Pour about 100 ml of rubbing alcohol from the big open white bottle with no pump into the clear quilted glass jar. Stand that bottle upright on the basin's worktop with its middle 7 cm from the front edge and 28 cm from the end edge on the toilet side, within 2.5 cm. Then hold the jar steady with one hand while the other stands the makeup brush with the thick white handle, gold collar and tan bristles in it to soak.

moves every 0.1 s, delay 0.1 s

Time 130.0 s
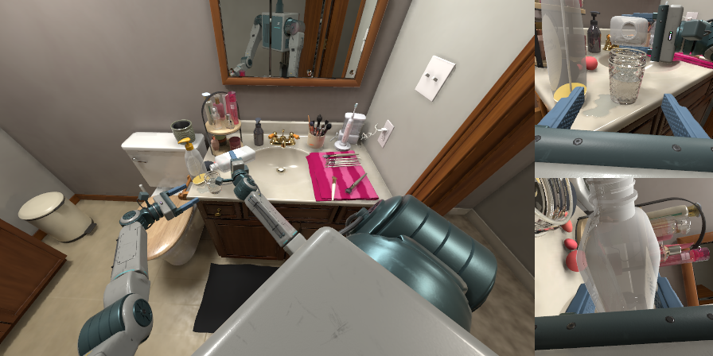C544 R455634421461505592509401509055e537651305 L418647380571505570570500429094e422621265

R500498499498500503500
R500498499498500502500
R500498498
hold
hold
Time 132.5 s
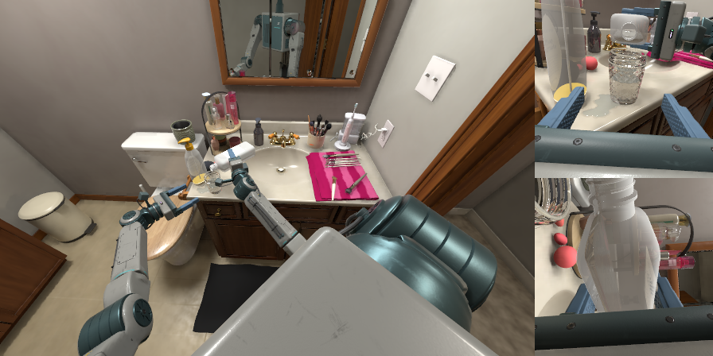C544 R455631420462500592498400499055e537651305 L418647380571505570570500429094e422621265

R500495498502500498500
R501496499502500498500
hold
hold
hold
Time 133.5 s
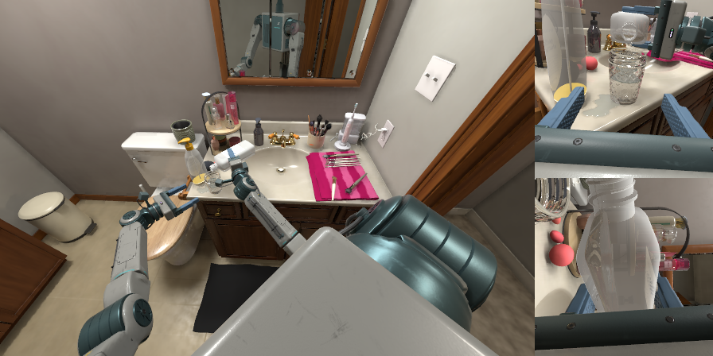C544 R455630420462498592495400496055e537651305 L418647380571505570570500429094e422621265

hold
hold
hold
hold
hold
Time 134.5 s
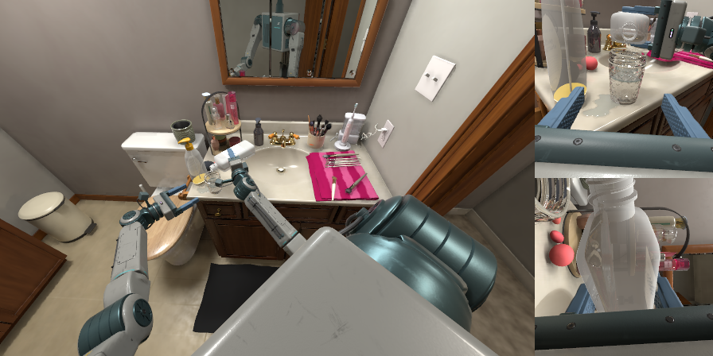C544 R455630420462498592495400496055e537651305 L418647380571505570570500429094e422621265

hold
hold
hold
hold
hold
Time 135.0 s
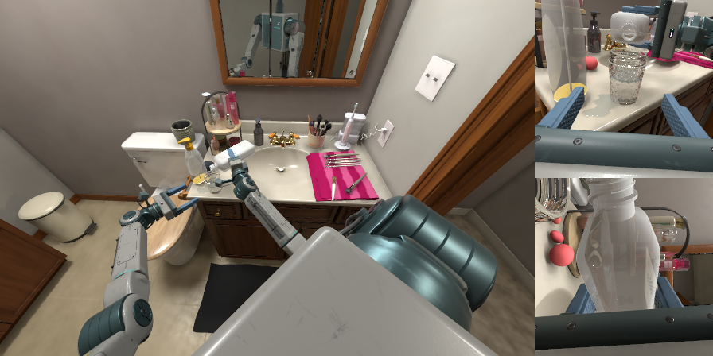C544 R455630420462498592495400496055e537651305 L418647380571505570570500429094e422621265

hold
hold
hold
hold
hold
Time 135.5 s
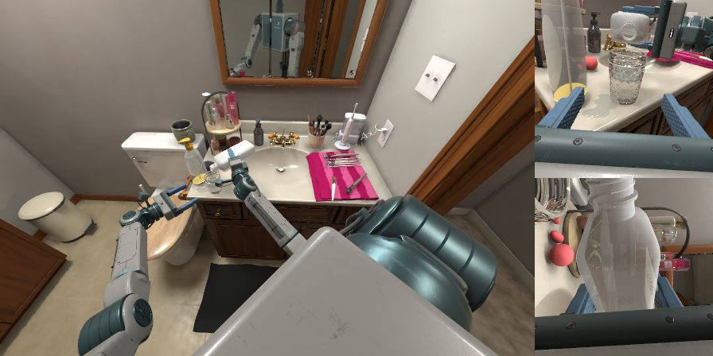C544 R455630420462498592495400496055e537651305 L418647380571505570570500429094e422621265

hold
hold
hold
hold
hold
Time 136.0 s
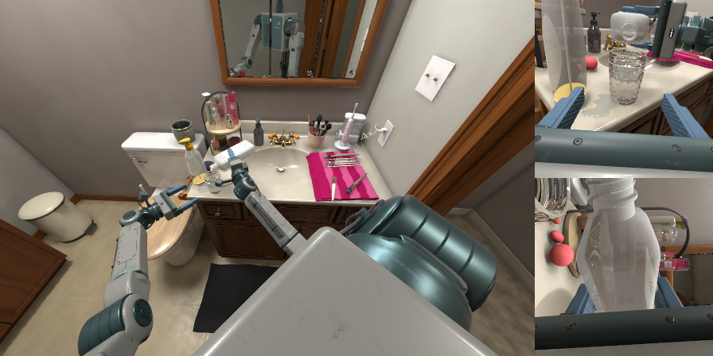C544 R455630420462498592495400496055e537651305 L418647380571505570570500429094e422621265

hold
hold
hold
hold
hold
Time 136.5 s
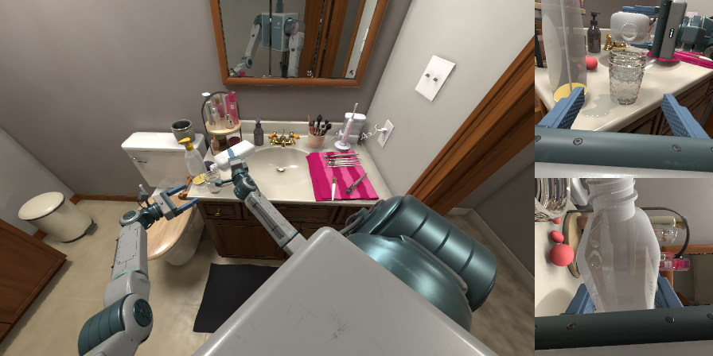C544 R455630420462498592495400496055e537651305 L418647380571505570570500429094e422621265

hold
hold
R500499498499500501500
R500500498
R500501499498500503500
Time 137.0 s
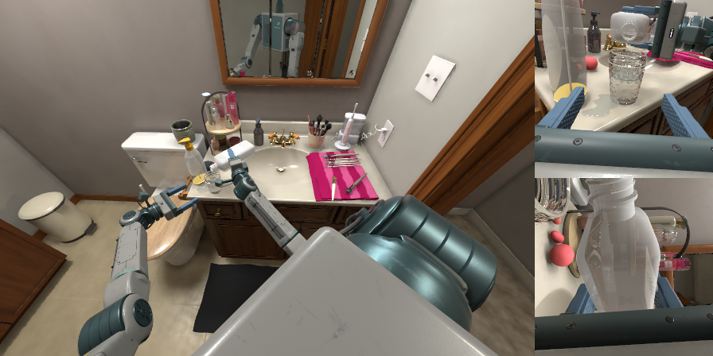C544 R455630420462499592496400497055e537651305 L418647380571505570570500429094e422621265

R500502499497500503500
R500503499496500504500
R500503499496500504500
R500504499496500505500
R500505499496500505500
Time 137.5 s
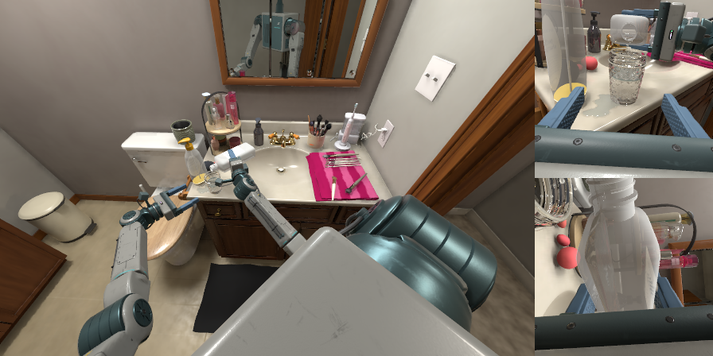C544 R455632420462502592501400502055e537651305 L418647380571505570570500429094e422621265

R501504499495500506500
R501503499495500506500
R500501498494500507500
R499500498494500507500
R499498498494500507500
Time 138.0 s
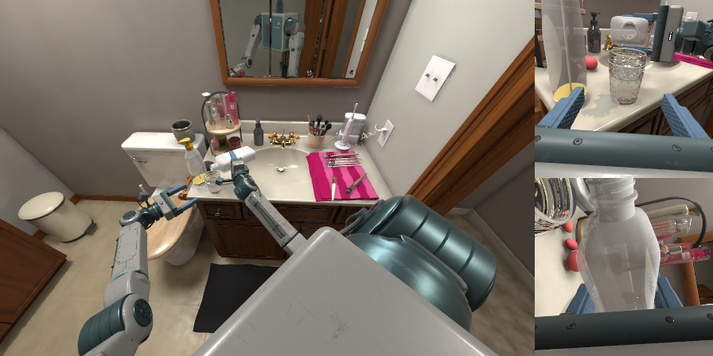C544 R455634420461505592510401510055e537651305 L418647380571505570570500429094e422621265

R499497498494500507500
R500496498494500507500
R500495498494500507500
R500494498494500506500
R499494498496500505500
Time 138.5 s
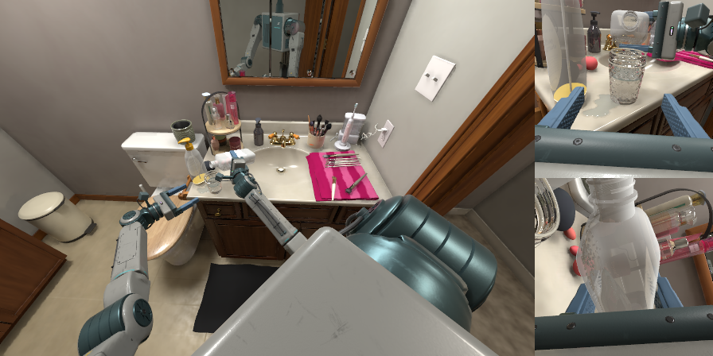C544 R455634420460510591521404520055e537651306 L418647380571505570570500429094e422621265

R499495498497500504500
R499496498498500503500
hold
hold
hold
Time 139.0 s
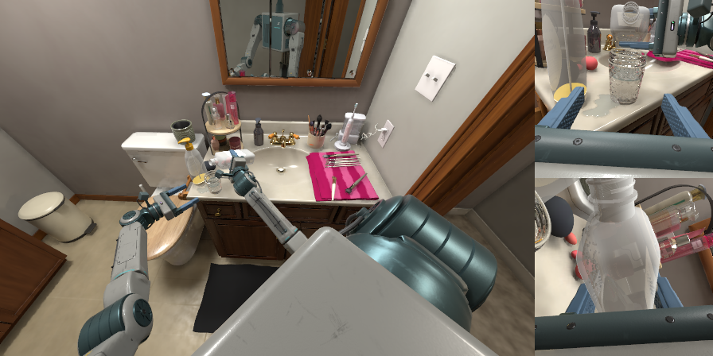C544 R455633420460512591525406524055e537650307 L418647380571505570570500429094e422621265

hold
R501497498499500501500
R502496498496500504500
R504494497493500507500
R505493497491500510500
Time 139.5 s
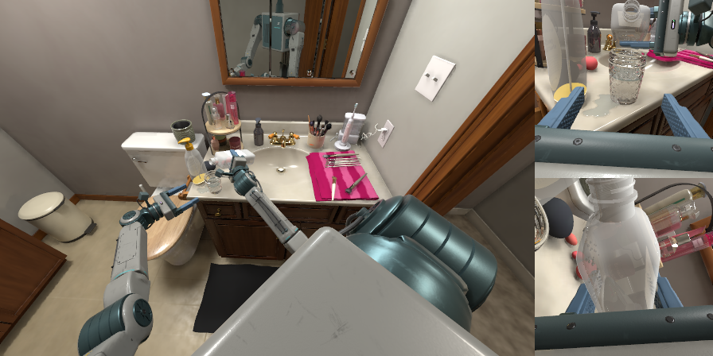C544 R455632420460514590528408527055e537650307 L418647380571505570570500429094e422621265

R506492496491500511500
R506493496490500511500
R506494495490500511500
R506493495489500512500
R507494494489500512500
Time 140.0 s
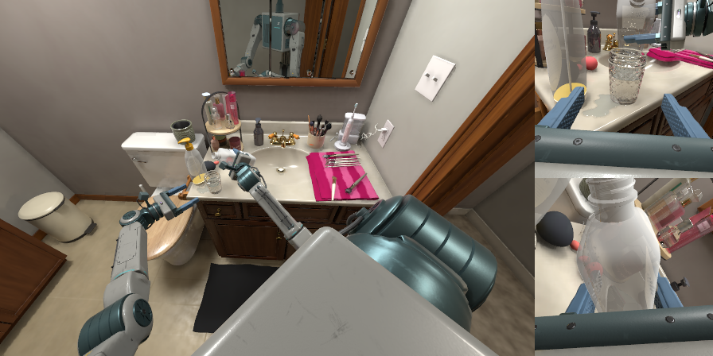C544 R457630419457520588542418540055e541649310 L418647380571505570570500429094e422621265

R507493494490500512500
R508494494490500511500
R508494493490500512500
R508494492490500512500
R508495491490500512500
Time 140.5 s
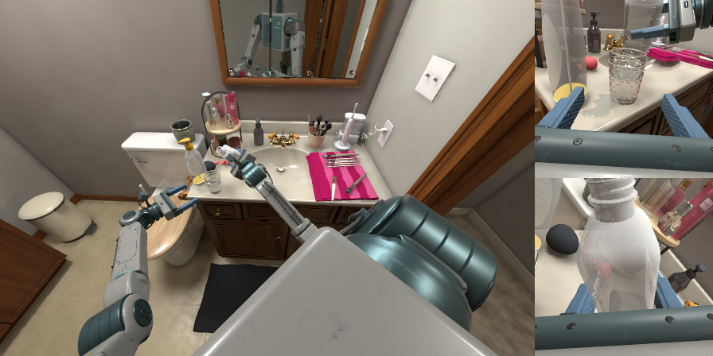C544 R461629417453526584555435552055e547648313 L418647380571505570570500429094e422621265

R509495491490500511500
R509495491489500511500
R510495490489500512500
R510496490489500512500
R510496490490500512500
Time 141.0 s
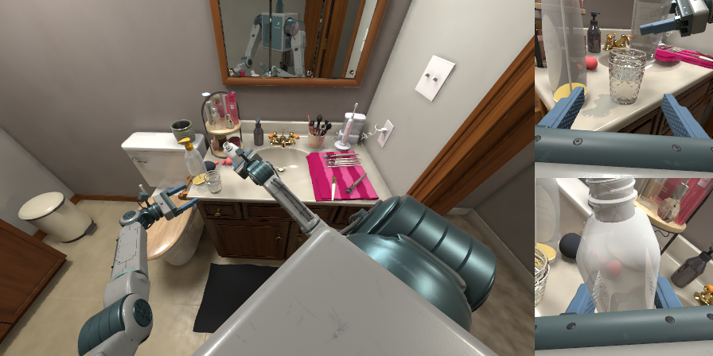C544 R464627413448531579565455561055e555646315 L418647380571505570570500429094e422621265

R510497490490500512500
R510498489490500512500
R510499488489500512500
R510501487489499511500
R511502487490499511500
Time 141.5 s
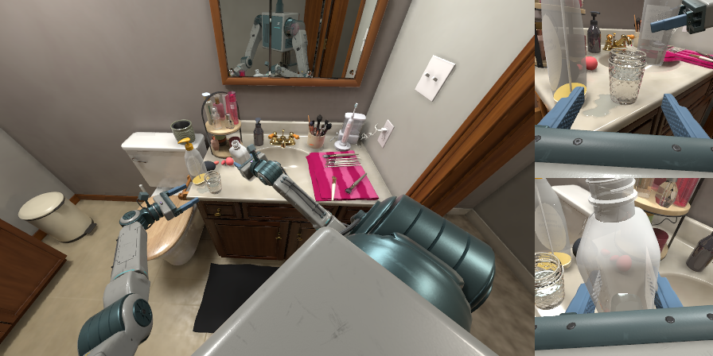C544 R469627409442534574571477566055e566642317 L418647380571505570570500429094e422621265

R510504488490500512500
R508506489490500512500
R506510491492500509500
R504514493495500506500
R502516496
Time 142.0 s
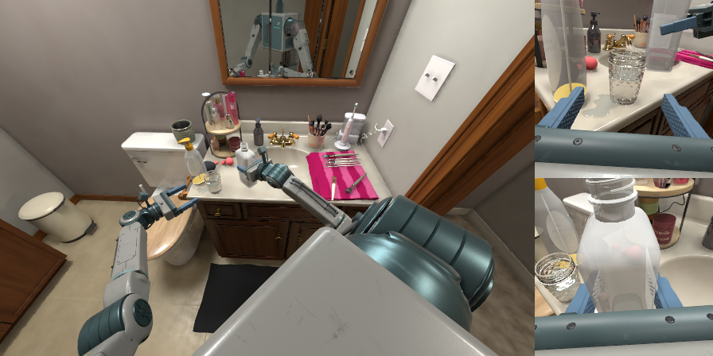C544 R472631405436534569573498568055e577638317 L418647380571505570570500429094e422621265

R501514498499500501500
R500511498
R500507498
R500505498
R500503498
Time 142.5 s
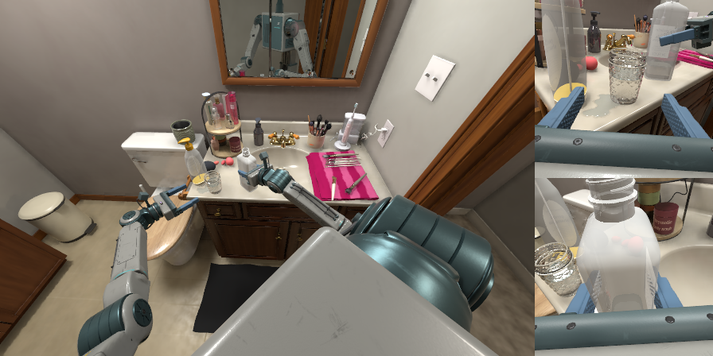C544 R472637405436535568573500568055e578639314 L418647380571505570570500429094e422621265

hold
R500500498
hold
hold
hold
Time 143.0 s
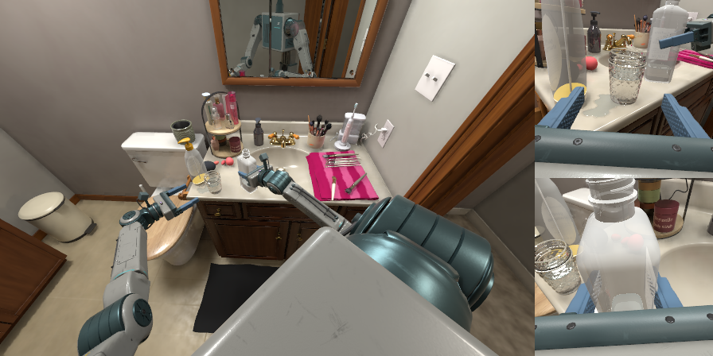C544 R472638405436535568573500568055e578640313 L418647380571505570570500429094e422621265

R500498499500500500527
hold
hold
hold
hold
